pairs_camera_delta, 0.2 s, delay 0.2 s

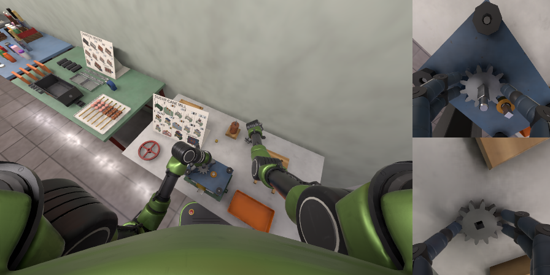R 344 6 1077, 0 50 87, -75 57 -33, 56, tips 0 -37 145, 12 36 146, -12 36 146. L -18 159 747, 0 52 86, 97 -21 12, 56, tips 0 37 145, 12 -36 146, -12 -37 146. Base. Head 0 60. Camera 954, 0 -50 -87

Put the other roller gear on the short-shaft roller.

R: position x=+0 y=-17 z=-29 rotation rx=+0.1 ry=+0.0 rz=+0.0 grip=-15 thumb thumb_x=+0 thumb_y=+18 thumb_z=-4 index index_x=+0 index_y=-15 index_z=-3 middle middle_x=+0 middle_y=-16 middle_z=-3 | L: position x=+0 y=-1 z=-1 grip=+2 thumb thumb_x=+0 thumb_y=+1 thumb_z=+0 index index_x=+0 index_y=-2 index_z=+0 middle middle_x=+0 middle_y=-2 middle_z=+0 | head pan=+0.1 tilt=+0.0
